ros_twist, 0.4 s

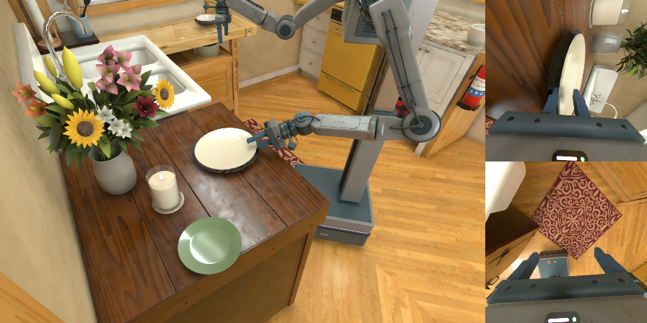R 725 -239 1084, 0 0 -100, 0 -100 0, 110. L 428 463 951, 88 24 -42, 41 11 91, 27. Camera 277 1290 1646, 16 -71 -68, -98 -22 -1

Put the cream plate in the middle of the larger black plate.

right_twist: {linear: {x: -0.002, y: 0.000, z: 0.001}, angular: {x: 0.00, y: 0.00, z: 0.00}}
right_gripper: {position: 0.110}
left_twist: {linear: {x: -0.021, y: -0.004, z: 0.006}, angular: {x: 0.00, y: 0.00, z: 0.00}}
left_gripper: {position: 0.026}
